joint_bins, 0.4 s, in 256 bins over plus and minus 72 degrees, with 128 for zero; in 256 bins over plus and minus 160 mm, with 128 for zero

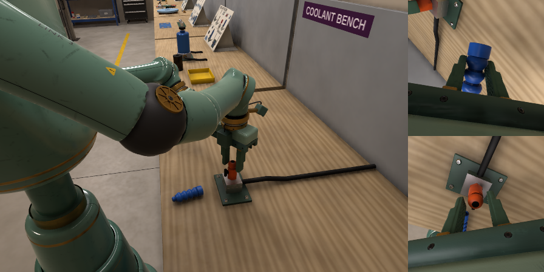R joints 49 4 -71 61 76 -97 -130, 453 -28 953, 0 0 -100, 53 -85 0, 35. L joints -3 11 -6 101 57 -75 42, 414 165 960, 46 -46 -76, -16 80 -58, 31. Torso joints 549. Base. Camera 272 -537 1388, 17 82 -54, 97 -22 -3

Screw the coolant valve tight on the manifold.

128 128 128 128 128 128 127 10 128 128 128 128 128 128 128 0 128 128 128 128
